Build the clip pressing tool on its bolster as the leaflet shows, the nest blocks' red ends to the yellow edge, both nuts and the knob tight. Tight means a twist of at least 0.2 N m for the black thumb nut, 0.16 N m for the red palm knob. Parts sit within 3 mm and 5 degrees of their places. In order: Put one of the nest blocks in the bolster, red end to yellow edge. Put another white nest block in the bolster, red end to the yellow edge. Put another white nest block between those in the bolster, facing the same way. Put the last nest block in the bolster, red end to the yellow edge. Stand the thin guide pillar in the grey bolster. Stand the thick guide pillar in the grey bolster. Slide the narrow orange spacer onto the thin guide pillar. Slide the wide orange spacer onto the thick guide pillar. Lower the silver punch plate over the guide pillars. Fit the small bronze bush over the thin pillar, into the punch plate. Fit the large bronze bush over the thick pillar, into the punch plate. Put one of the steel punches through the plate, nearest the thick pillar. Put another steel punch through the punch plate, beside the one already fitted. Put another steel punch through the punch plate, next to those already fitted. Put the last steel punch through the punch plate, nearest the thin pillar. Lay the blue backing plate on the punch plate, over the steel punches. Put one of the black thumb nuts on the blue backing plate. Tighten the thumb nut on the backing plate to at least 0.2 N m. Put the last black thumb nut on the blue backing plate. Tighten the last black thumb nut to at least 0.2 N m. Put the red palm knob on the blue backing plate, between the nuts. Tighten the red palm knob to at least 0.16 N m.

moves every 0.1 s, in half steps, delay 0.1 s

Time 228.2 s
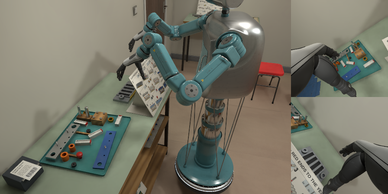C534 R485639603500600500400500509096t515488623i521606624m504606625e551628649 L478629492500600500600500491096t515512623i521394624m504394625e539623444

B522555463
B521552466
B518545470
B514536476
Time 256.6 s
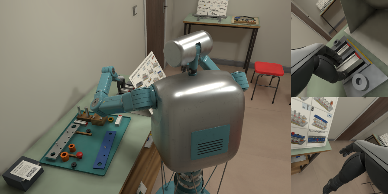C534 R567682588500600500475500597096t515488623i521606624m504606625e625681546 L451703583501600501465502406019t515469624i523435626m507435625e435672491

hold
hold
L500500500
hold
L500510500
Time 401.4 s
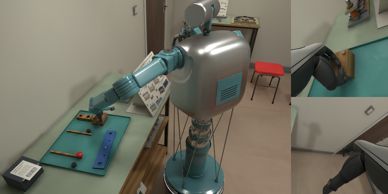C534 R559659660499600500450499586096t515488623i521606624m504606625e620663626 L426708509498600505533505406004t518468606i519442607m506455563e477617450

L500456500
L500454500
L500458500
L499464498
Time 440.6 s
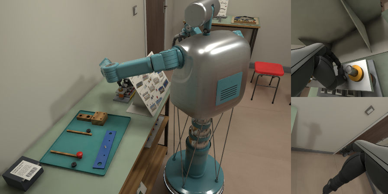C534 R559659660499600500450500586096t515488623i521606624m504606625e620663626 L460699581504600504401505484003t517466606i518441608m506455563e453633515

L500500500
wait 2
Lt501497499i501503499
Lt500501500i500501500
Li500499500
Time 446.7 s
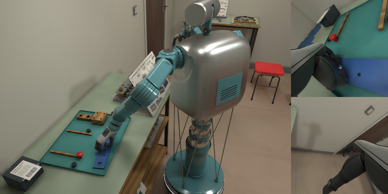C534 R559659660499600500450499586096t515488623i521606624m504606625e620663626 L440718458500600500579500562009t518470606i518436607m506457574e496617438

Lt500497500i500504500
Lt500498500i500505500
Lt500498500
Lt500498500i501504501
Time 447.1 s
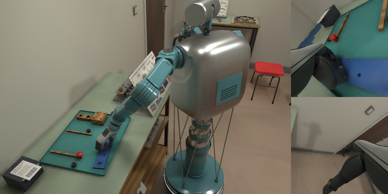C534 R559660660499600500450500586096t515488623i521606624m504606625e620663626 L440718458500600500579500562002t518466606i518441607m506457574e496617438

Lt500503500i500504501
Li500504500
Lt500501500i499500500
Lt501491496i502507496m500500498
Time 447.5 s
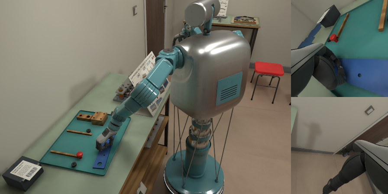C534 R559659660499600500450499586096t515488623i521606624m504606625e620663626 L440718458500600500579500562001t518467606i519445608m506457574e496617438

Lt502482491i503514491m500500497
Lt503478486i504518486m500500497
Lt503480487m500500497
Lt503479487i504519486m500500497
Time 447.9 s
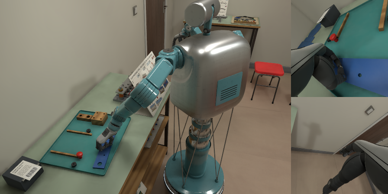C534 R559659660499600500450499586096t515488623i521606624m504606625e620663626 L440718458500600500579500562000t518464606i519446607m506457572e496617438

Lm500500497
Lm500500497
Lm500500497
hold
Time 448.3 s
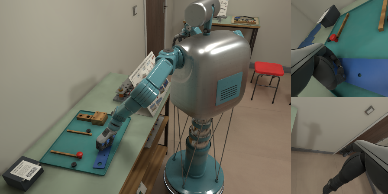C534 R559659660499600500450499586096t515488623i521606624m504606625e620663626 L440718458500600500579501562000t517463606i519446607m506456567e496617438

Lm500500497
hold
hold
L500502500i505520485m500499498
L500500500
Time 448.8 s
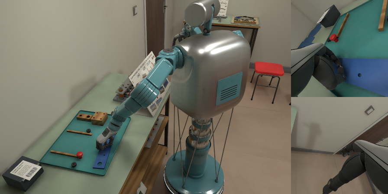C534 R559659660499600500450499586096t515488623i521606624m504606625e620663626 L440718458500600500579501562000t517463606i519446607m507456564e496617438

L502496499
L502490499t503481487i504518486
L500476500t503484490i504515489m500499499
L497462500t502486492i503514491
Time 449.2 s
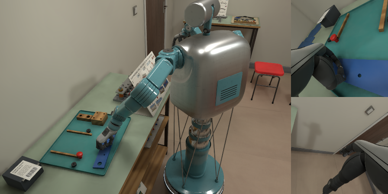C534 R559659660499600500450500586096t515488623i521606624m504606625e620663626 L440717458500600500579500562000t517463606i519446608m507455563e496616438

L497456500t503484490i504515489
L500458500t502486492i503514490
L500474500t503484490i504515488
Lt503482489i504517487m500500501
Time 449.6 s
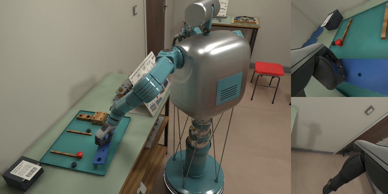C534 R559659660499600500450499586096t515488623i521606624m504606625e620663626 L440708458500600500579500562000t517463606i519446608m507454562e499611437

Lt503480487i504519485
Lt504479486i505520484
L497496502t503478485i505521483
L479488508
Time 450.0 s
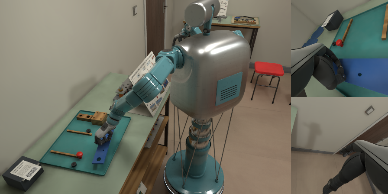C534 R559659660499600500450499586096t515488623i521606624m504606625e620663626 L440708458500600500579500562000t518463606i519446608m506455563e499610437

L459480515
L448476520
L445476522
L442478522
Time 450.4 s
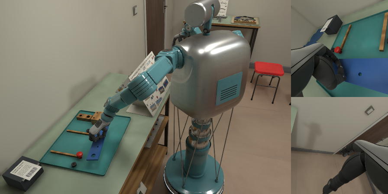C534 R559659660499600500450499586096t515488623i521606624m504606625e620663626 L431704461500600500579500562000t517463606i519446608m507455563e494609439

L440480523500502500500
L439484521
L438490520
L436496521
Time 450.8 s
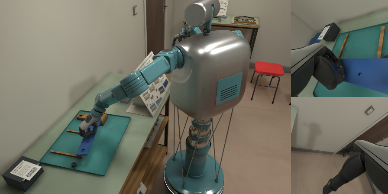C534 R559659660499600500450499586096t515488623i521606624m504606625e620663626 L418701466501600500579500561000t517463606i519446608m507455563e486609444

L437500525
L437502525501502502500
L439500524
L440502523
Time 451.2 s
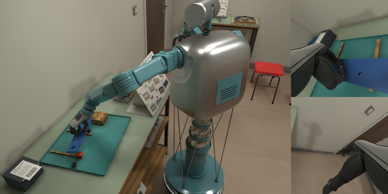C534 R559659660499600500450499586096t515488623i521606624m504606625e620663626 L404701471500600500580499560000t517463606i519446608m507455563e476612451

L445506520
L459516515
L476526507
L490530503
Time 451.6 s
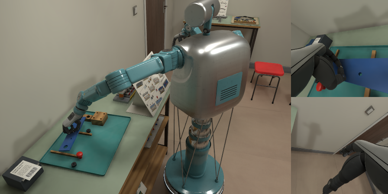C534 R559659660499600500450500586096t515488623i521606624m504606625e620663626 L394704475500600501580499560000t517463606i519446608m507455563e468614459

L496528501498502501500
L498524501
L500522500
L502522499
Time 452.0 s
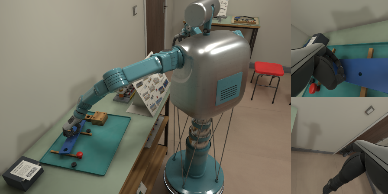C534 R559659660499600500450499586096t515488623i521606624m504606625e620663626 L393711475500600500580500560000t517463606i519446608m507455563e464616464

L502522499
L500514500
hold
hold
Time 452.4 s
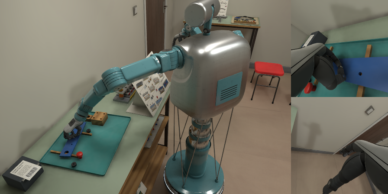C534 R559659660499600500450499586096t515488623i521606624m504606625e620663626 L393714475500600500580500560000t517463606i519446608m507455563e462617467

L502502499t503483490i504517488
Lt501494497i501506496
Lt500501500i500499500
Lt500501500
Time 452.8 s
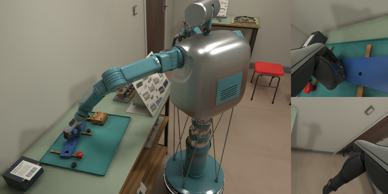C534 R559660660499600500450500586096t515488623i521606624m504606625e620663626 L393715475500600500580500560000t517464607i519446608m507455563e462617467

Lt500502500i500498500
Lt500502500i500498500
Lt500506500i499493500m500501502
Lt500508501i499491500m500501505
Lt500505500m500500506
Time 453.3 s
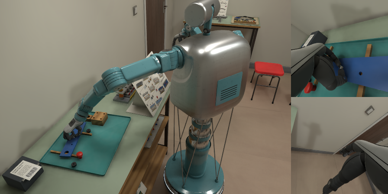C534 R559659660499600500450499586096t515488623i521606624m504606625e620663626 L393715475500600500580500560006t517469607i518441608m507455564e462617467

Lt500500499m500500506
L498498501m500500505
L500478500500502500500m500501505
L499460498500510500500
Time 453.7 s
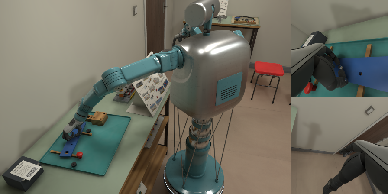C534 R559660660499600500450500586096t515488623i521606624m504606625e620663626 L393714475500600500580500559010t517471606i518435608m507456571e462617467

L500460500500536500500
L500470503502562499500e538486453
L500480503502574499500
L501490504500572500500
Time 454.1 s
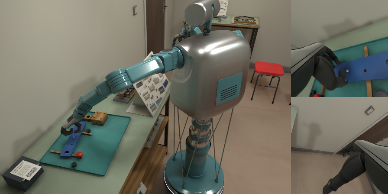C534 R559660660499600500450500586096t515488623i521606624m504606625e620663626 L393706475501600500595499531010t517471606i518435608m507456574e468614459

L500496503500558500500
L498498504501540502500
L498498501501522502500
hold
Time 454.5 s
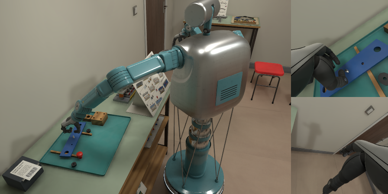C534 R559659660499600500450500586096t515488623i521606624m504606625e620663626 L393705476500600500600500494010t517471606i518435608m507456574e470611457

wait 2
Lt501501502i500499502m500500501
Lt501507509i499491511m499499512
Lt501522517i501475517m498486535
Lt500531516i504467513m499463546
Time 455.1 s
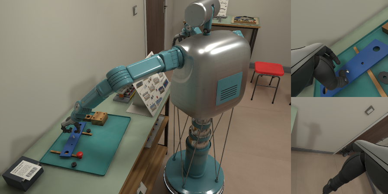C534 R559659660499600500450499586096t515488623i521606624m504606625e620663626 L393705476500600500600500492013t518473609i517432613m506457577e470610457

Lt498531508i505473504m501443536
Lt498520500i505488499m502454516
Lt498510498i503494499m501472502
hold
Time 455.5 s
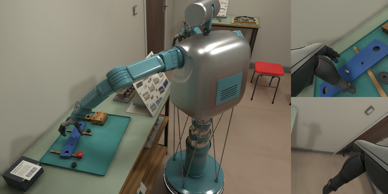C534 R559659660499600500450499586096t515488623i521606624m504606625e620663626 L393705476500600500600500492092t517508624i522398625m506404626e470610457

hold
hold
L500516503t500495501i500508501m500504500
L501532504t500489501i500514501m500510500
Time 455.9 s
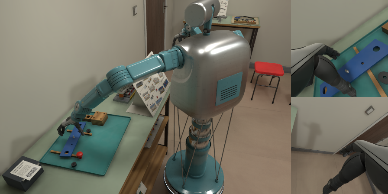C534 R559659660499600500450499586096t515488623i521606624m504606625e620663626 L393705476500600500600500492096t516512623i523394624m506394625e470610457

L499536506t500487501i500514501m500512500
L498530501t499488500i500505500m500512500
L498518501499502498500t499496500i500504500m500505500
Lt500497500m500505500
